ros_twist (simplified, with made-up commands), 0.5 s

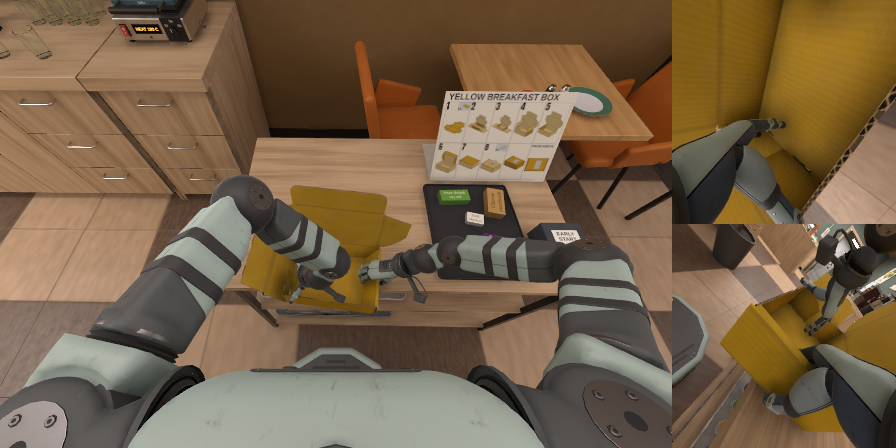R 376 -119 767, 0 1 -100, 14 99 1, 41, tips 13 23 105, 18 76 105, 3 77 105, -10 75 102. L 362 106 781, -30 49 -82, -93 4 37, 81, tips -2 26 93, 32 -98 99, 24 -116 95, -11 -116 85. Base. Head 0 60. Camera 116 -3 1554, 50 0 -87, 0 -100 0

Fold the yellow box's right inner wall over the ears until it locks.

right_twist: {linear: {x: -0.001, y: -0.013, z: 0.015}, angular: {x: 0.34, y: -0.06, z: 0.01}}
right_gripper: {position: 0.035}
right_thumb: {thumb_x: 0.000, thumb_y: 0.007, thumb_z: 0.000}
right_index: {index_x: 0.000, index_y: 0.000, index_z: 0.000}
right_middle: {middle_x: 0.000, middle_y: 0.000, middle_z: 0.000}
right_ring: {ring_x: 0.000, ring_y: 0.000, ring_z: 0.000}
left_twist: {linear: {x: 0.000, y: 0.000, z: 0.000}, angular: {x: 0.00, y: 0.00, z: 0.00}}
left_gripper: {position: 0.080}
left_thumb: {thumb_x: 0.000, thumb_y: 0.000, thumb_z: 0.000}
left_index: {index_x: 0.000, index_y: 0.000, index_z: 0.000}
left_middle: {middle_x: 0.000, middle_y: 0.000, middle_z: 0.000}
left_ring: {ring_x: 0.000, ring_y: 0.000, ring_z: 0.000}
cmd_vel: {linear: {x: 0.000, y: 0.000}, angular: {z: 0.000}}
head: {pan: 0.00, tilt: 0.00}
